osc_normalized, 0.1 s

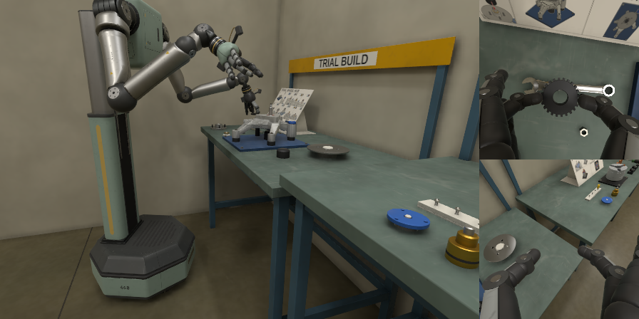R 610 -399 1114, 76 -35 -54, -43 -90 -1, 54, tips 0 -37 145, 23 102 129, 0 35 146, -23 102 130. L 613 423 891, 35 19 -92, 44 -90 -1, 46, tips 0 34 130, 23 -78 145, 0 -29 131, -23 -84 143. Base. Camera 623 -1332 1088, -6 96 -28, 100 6 1

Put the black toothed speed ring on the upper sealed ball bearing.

[0.000, -0.002, -0.001, 0.000, 0.000, 0.000, 0.14, 0.000, 0.000, 0.000, 0.000, 0.000, 0.000, 0.000, 0.000, 0.000, 0.000, 0.000, 0.000, 0.014, -0.140, 0.054, -0.008, -0.002, -0.033, 0.52, 0.000, 0.000, 0.000, 0.000, 0.000, 0.000, 0.000, 0.000, 0.000, 0.000, 0.000, 0.000, 0.000, 0.000, 0.000]
